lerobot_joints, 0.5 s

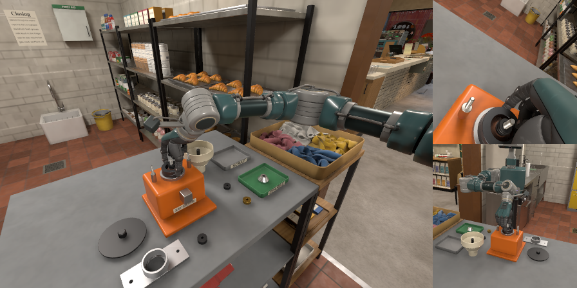R joints 90 18 -83 84 53 -84 84, 652 43 140, 4 13 -99, 97 -26 0, 32, tips 14 14 124, 19 79 125, 6 44 71, -10 40 63, -21 39 57. Torso joints 646. Base. Camera 262 326 467, 55 -69 -48, -79 -62 -1
{"j1.pos": 89.7, "j2.pos": 18.0, "j3.pos": -83.5, "j4.pos": 84.4, "j5.pos": 53.1, "j6.pos": -83.7, "j7.pos": 83.8, "grip.pos": 33, "thumb_x.pos": 14.4, "thumb_y.pos": 14.2, "thumb_z.pos": 124.1, "index_x.pos": 18.5, "index_y.pos": 78.5, "index_z.pos": 125.4, "middle_x.pos": 6.0, "middle_y.pos": 43.8, "middle_z.pos": 71.0, "ring_x.pos": -10.1, "ring_y.pos": 40.2, "ring_z.pos": 63.2, "little_x.pos": -21.3, "little_y.pos": 39.3, "little_z.pos": 56.8, "t1.pos": 646.2, "forward.pos": 0.0, "left.pos": 0.0, "turn_left.pos": 0.0}

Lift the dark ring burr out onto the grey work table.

{"j1.pos": 89.9, "j2.pos": 17.9, "j3.pos": -83.3, "j4.pos": 84.3, "j5.pos": 53.2, "j6.pos": -83.9, "j7.pos": 83.7, "grip.pos": 17, "thumb_x.pos": 21.0, "thumb_y.pos": 62.2, "thumb_z.pos": 107.1, "index_x.pos": 21.5, "index_y.pos": 30.5, "index_z.pos": 105.4, "middle_x.pos": 6.0, "middle_y.pos": 43.9, "middle_z.pos": 66.0, "ring_x.pos": -10.0, "ring_y.pos": 41.3, "ring_z.pos": 57.9, "little_x.pos": -21.0, "little_y.pos": 40.1, "little_z.pos": 52.8, "t1.pos": 646.2, "forward.pos": 0.1, "left.pos": -0.1, "turn_left.pos": 0.0}
